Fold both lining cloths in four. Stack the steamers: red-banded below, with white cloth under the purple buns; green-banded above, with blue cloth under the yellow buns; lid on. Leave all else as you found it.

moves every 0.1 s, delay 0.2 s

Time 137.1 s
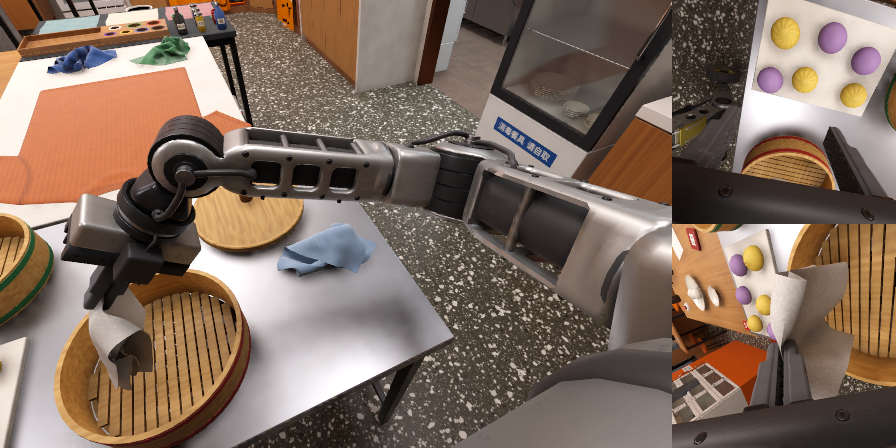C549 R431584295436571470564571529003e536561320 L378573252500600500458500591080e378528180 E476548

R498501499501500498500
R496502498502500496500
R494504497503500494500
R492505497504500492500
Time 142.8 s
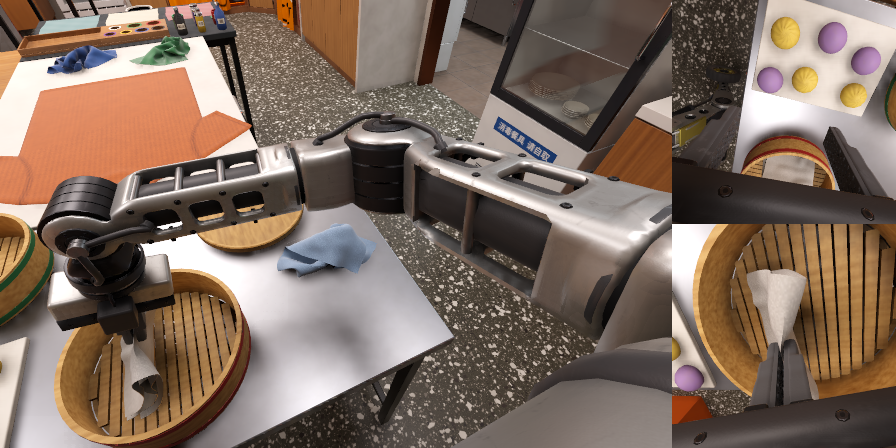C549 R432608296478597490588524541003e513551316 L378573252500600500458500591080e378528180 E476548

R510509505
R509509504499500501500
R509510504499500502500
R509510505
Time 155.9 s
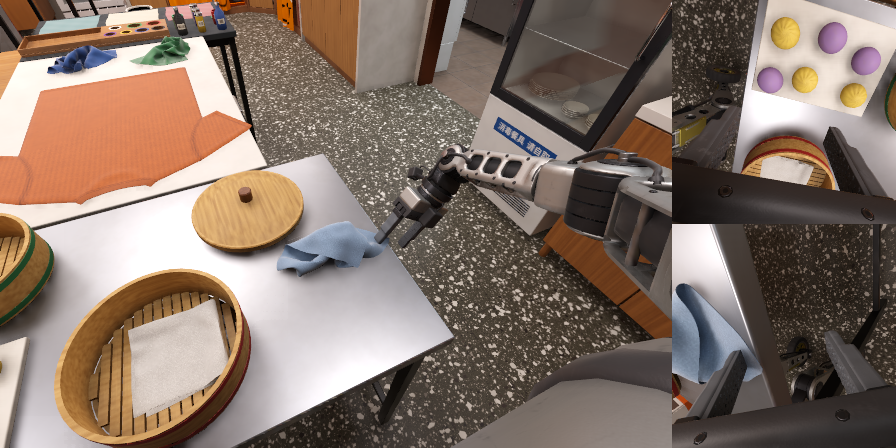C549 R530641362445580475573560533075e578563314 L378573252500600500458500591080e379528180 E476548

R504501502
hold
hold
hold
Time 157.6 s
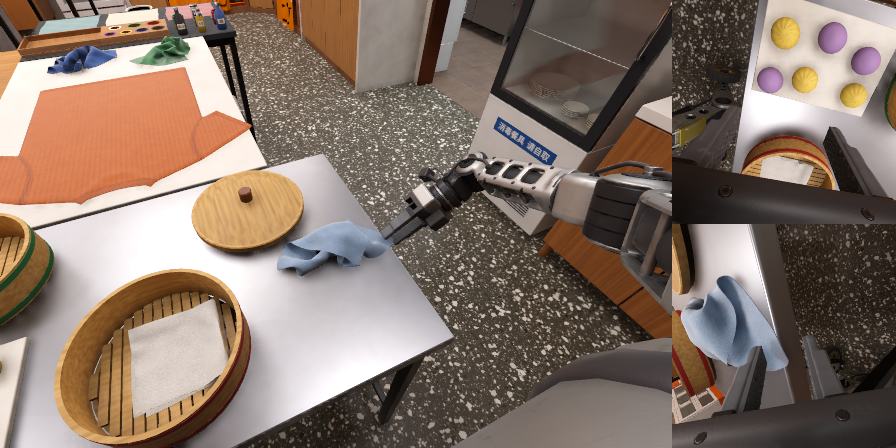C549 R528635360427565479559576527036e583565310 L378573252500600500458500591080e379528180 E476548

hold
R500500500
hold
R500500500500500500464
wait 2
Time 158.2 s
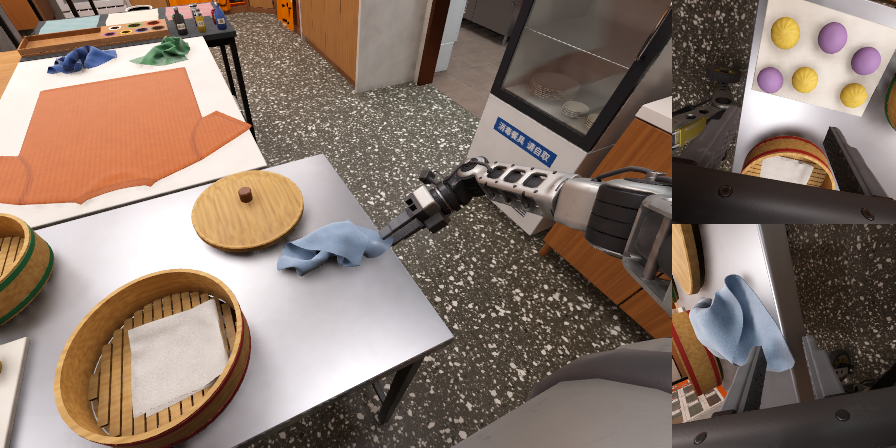C549 R527635359424562480557578527036e584566309 L378573252500600500458500591080e379528180 E476548

hold
hold
hold
hold
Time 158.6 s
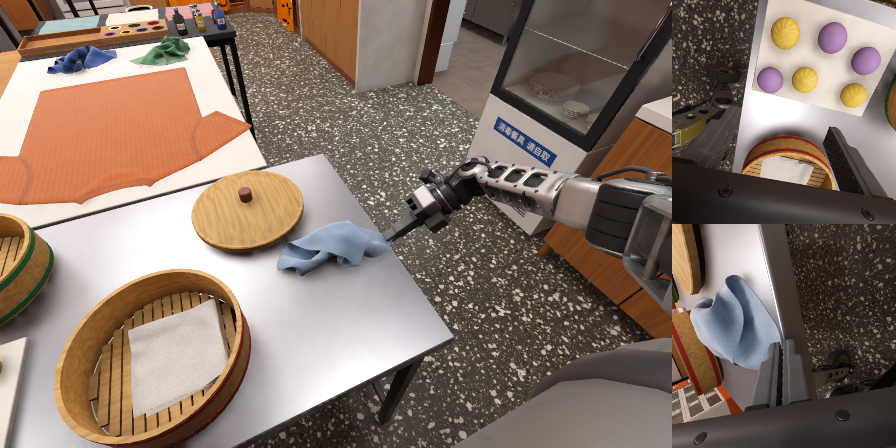C549 R527635360424562480557578526002e584566309 L378573252500600500458500591080e378528180 E476548

hold
R498495499500500498500 L502500503
R498488498501500496500 L505500506501500499503
R499479498502500494500 L509501509501500498500
R499473498503499492500 L512501511501500497493
R497470497503499490500 L514501514502500497500
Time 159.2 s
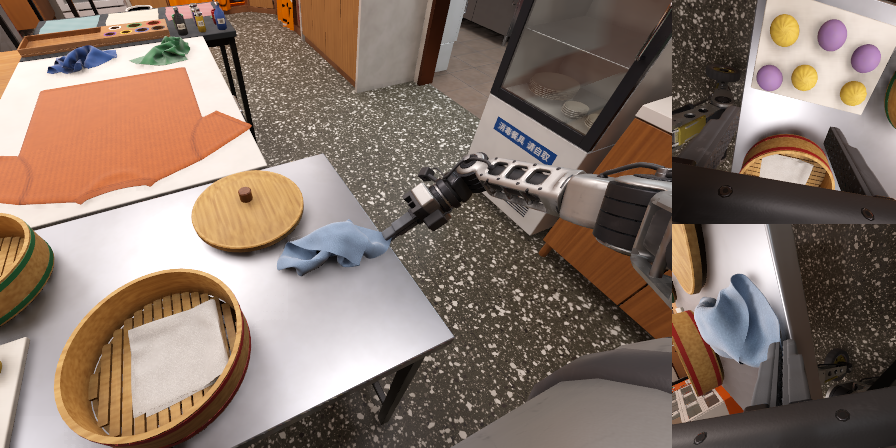C549 R526632359426564480559576527002e586563309 L379573253501600500458500591083e378529181 E476548

R496469496503499490500 L515501516502499496500
R495468496503499489500 L518501517503499494500
R493469495503499489500 L520501518504500493496
R491469494503499489500 L520501519504500493500
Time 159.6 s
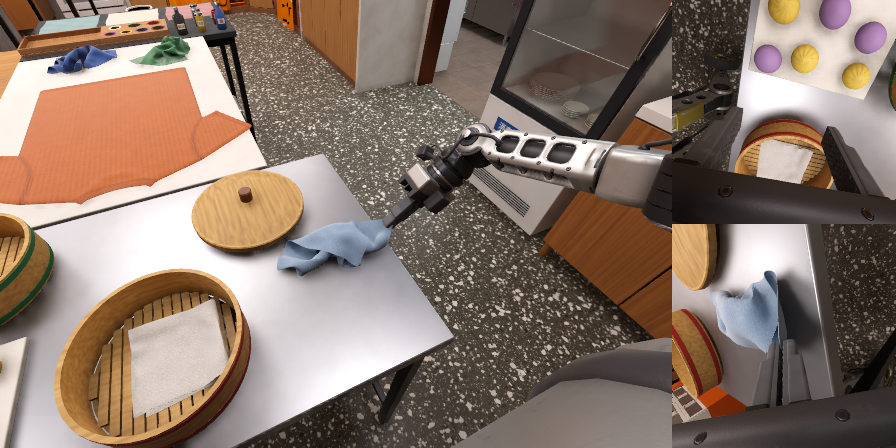C549 R525620358436575483568566531002e594554308 L384573259506600503458500591076e376529186 E476548

R491469494503499489500 L521501520504500493500
R490469493503499489500 L522502520504500492500
R490470492503499489500 L523502520504499492496
R490470492503499489500 L523501521504499493500
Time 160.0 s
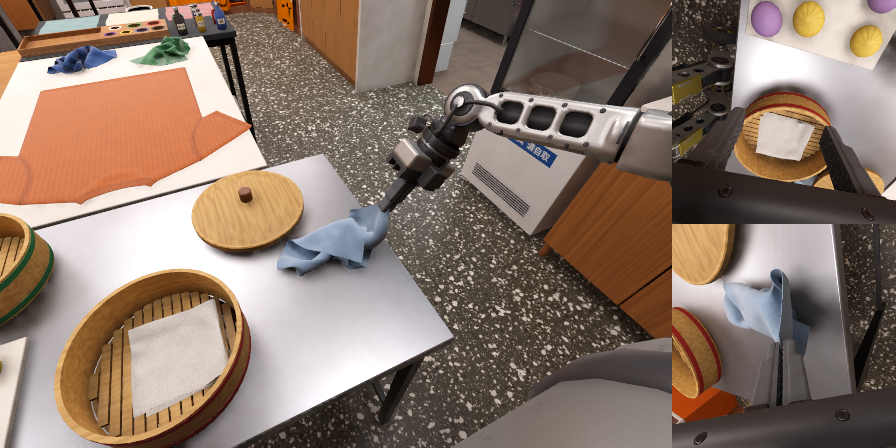C549 R522606355449585486578552535002e596546310 L393574267516598508457499591072e375529191 E476548

R490469493503499489500 L524500521504500493497
R491469493502499490500 L525501522505500491500
R493469492502499491500 L526501522505499490497
R494468491502499492500 L528500521506499489500
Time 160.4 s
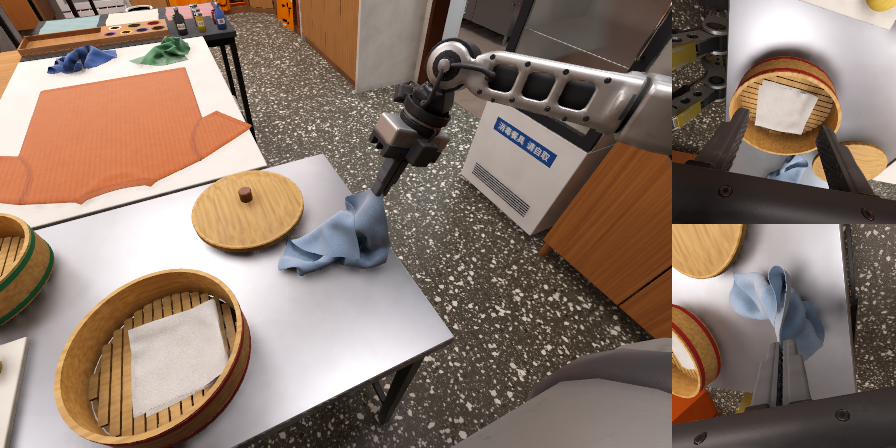C549 R517593352464593490585537538002e593541313 L404574276527595514457499590065e373530198 E476548

R495468490502499492500 L530500520507499488497e499501511
R495468489502499493500 L532500519507499487500
R495469490502499493500e491484507 L533500519507499487497
R496469490502499493500 L535500519507499487500
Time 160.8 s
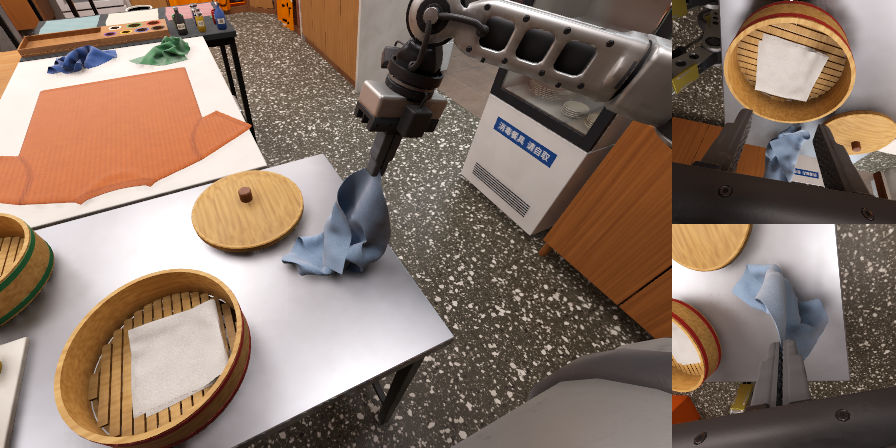C549 R515579348477597493588524540002e589536316 L416575285542588522455499590059e373532204 E476548

R497469490502499493500 L535500518507499488497
R498468490501500493500 L535499517507500488500
R499468490501500494500 L535499516507500487497
R499469491501500496500e491479503 L535499515507499486500
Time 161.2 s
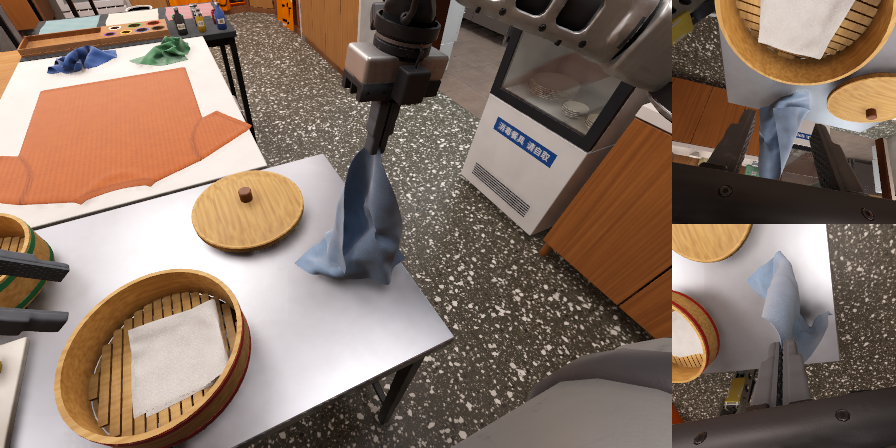C549 R513565344487599496590514542002e585530320 L431575293557576531454499589053e373535209 E476548

R499469491501499497500e495473500 L535499514508499486497e502510512
R499469491e498471497 L534498513508499486500
R500469491e499471495 L534499512508499486497
R500469491e501472493 L535499511508499485500
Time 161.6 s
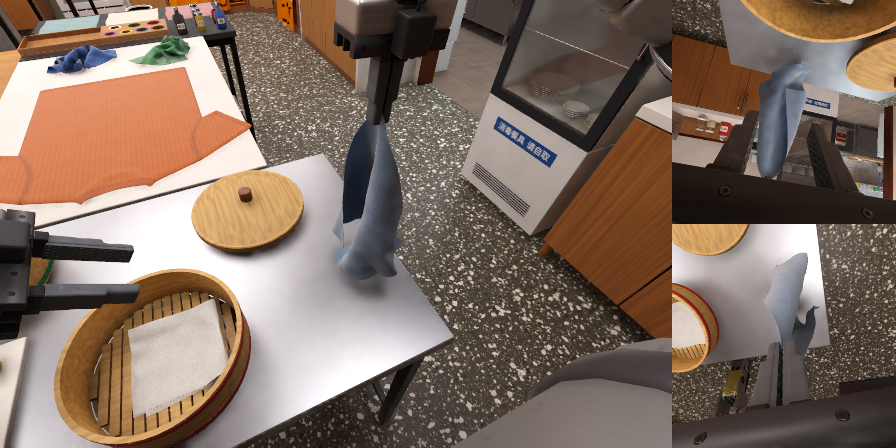C549 R513552340494600498591507542002e581521321 L447574299571560538453499588047e373539215 E476548

R501469491e499476494 L535498510508499485500
R502472492e499480494 L533498508507499486500
R502475493e500481493 L530498507506499488496
R502479494e500482493 L524498505505499490500
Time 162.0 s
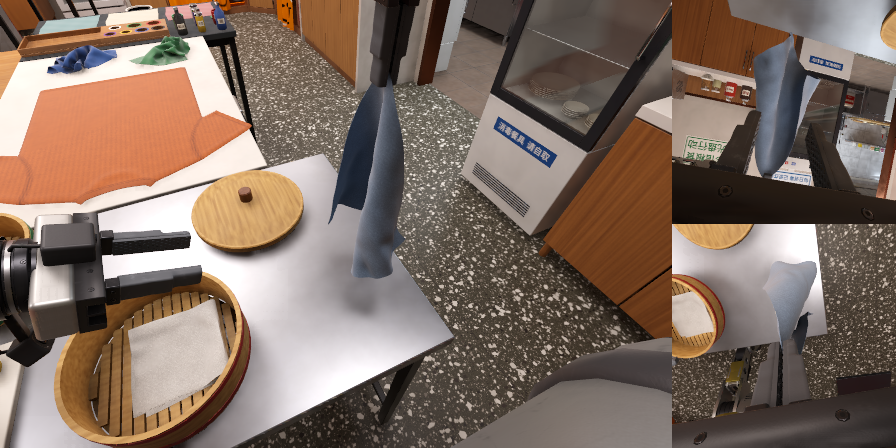C549 R513538336494600498590506542002e581509319 L462574304581538545452499588044e375548221 E476548

R501484496e502485493 L518499503504499493500
R501492498e501491496 L510500502
L503500501501500499500
hold
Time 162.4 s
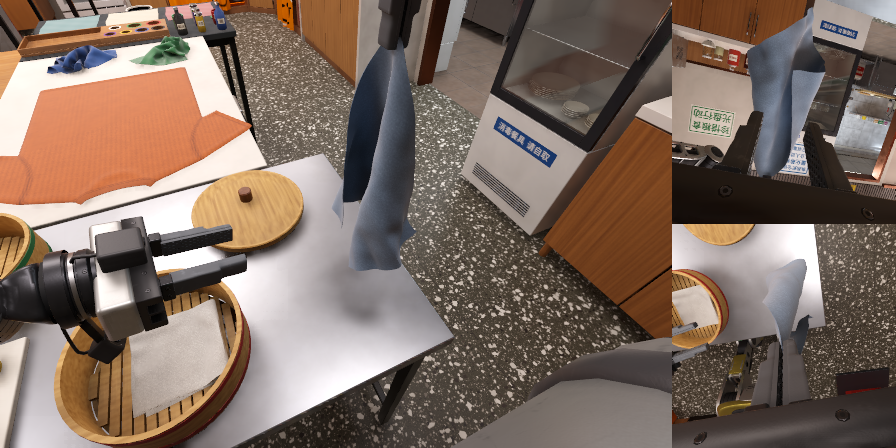C549 R513529333494600497590507542002e581501316 L473573307585522548451500587040e379556225 E476548

hold
hold
hold
hold
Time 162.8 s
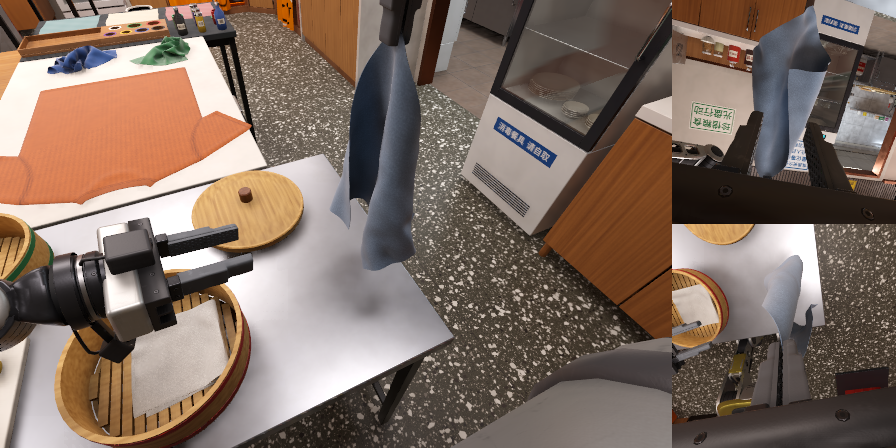C549 R514528333494600497590506542002e581501315 L473573307585521548450500587040e380557226 E476548

hold
hold
hold
hold
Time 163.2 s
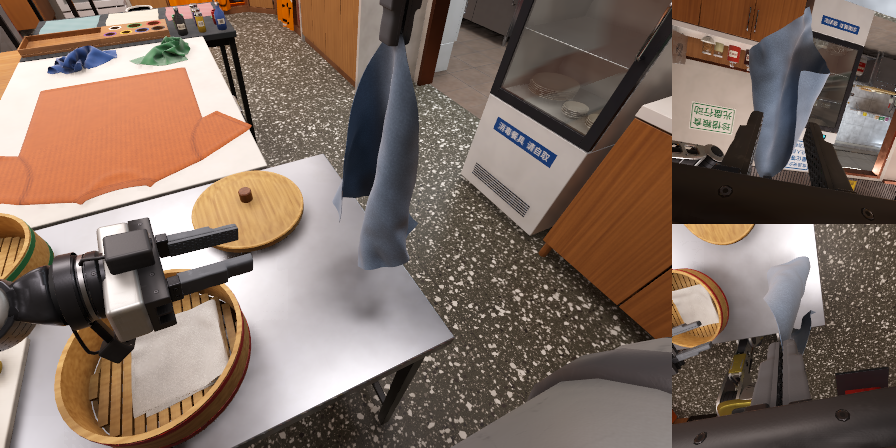C549 R514528333494600497590506542002e581501315 L473573307585521548451500587040e379557226 E476548

hold
hold
hold
hold
